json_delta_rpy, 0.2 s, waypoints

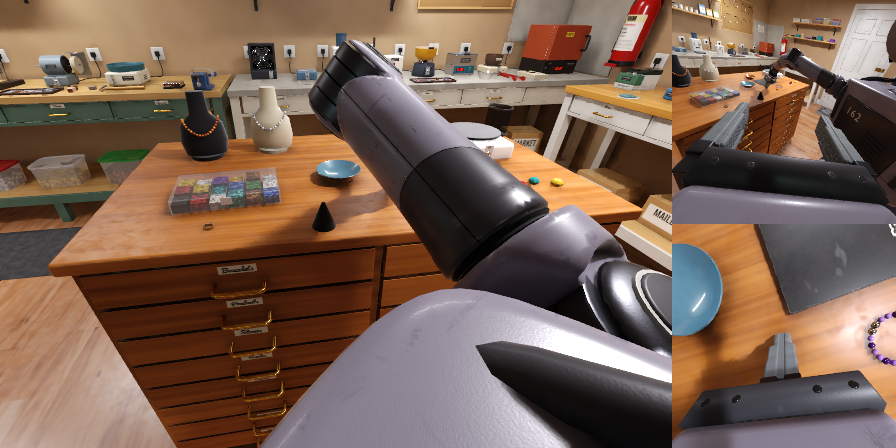R 414 -719 18, 28 -34 -90, -79 -62 -1, 0. L 422 118 272, -15 -99 -7, -99 16 -2, 94. Camera 110 -72 369, 49 -68 -55, -81 -59 0

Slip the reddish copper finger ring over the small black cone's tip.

{"right": {"position": {"x": -5.1, "y": -1.3, "z": 27.0}, "rotation": {"roll": -0.1, "pitch": 0.0, "yaw": -2.3}, "grip": 0.43}, "left": {"position": {"x": 0.2, "y": -0.1, "z": 0.0}}}
